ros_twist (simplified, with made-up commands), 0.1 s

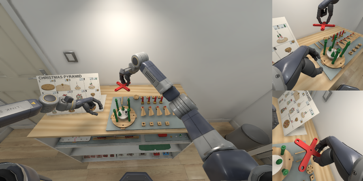R 631 80 216, 1 0 -100, 67 74 1, 15, tips 15 30 124, 23 61 125, 6 60 126, -10 43 56, -22 42 51. L 452 241 141, -15 -55 -82, -96 27 0, 31, tips 15 -24 124, 24 -70 125, 6 -70 125, -10 -40 66, -21 -39 60. Base. Camera 118 3 614, 74 0 -67, 1 -100 0

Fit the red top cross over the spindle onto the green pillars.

right_twist: {linear: {x: -0.103, y: -0.006, z: 0.115}, angular: {x: 0.00, y: -0.06, z: 0.07}}
right_gripper: {position: 0.000}
right_thumb: {thumb_x: 0.000, thumb_y: 0.000, thumb_z: 0.000}
right_index: {index_x: 0.000, index_y: 0.000, index_z: 0.000}
right_middle: {middle_x: 0.000, middle_y: 0.000, middle_z: 0.000}
right_ring: {ring_x: 0.000, ring_y: 0.000, ring_z: 0.000}
right_little: {little_x: 0.000, little_y: 0.000, little_z: 0.000}
left_twist: {linear: {x: 0.000, y: 0.000, z: 0.000}, angular: {x: 0.00, y: 0.00, z: 0.00}}
left_gripper: {position: 0.031}
left_thumb: {thumb_x: 0.000, thumb_y: 0.000, thumb_z: 0.000}
left_index: {index_x: 0.000, index_y: 0.000, index_z: 0.000}
left_middle: {middle_x: 0.000, middle_y: 0.000, middle_z: 0.000}
left_ring: {ring_x: 0.000, ring_y: 0.000, ring_z: 0.000}
left_little: {little_x: 0.000, little_y: 0.000, little_z: 0.000}
cmd_vel: {linear: {x: 0.000, y: 0.000}, angular: {z: 0.00}}
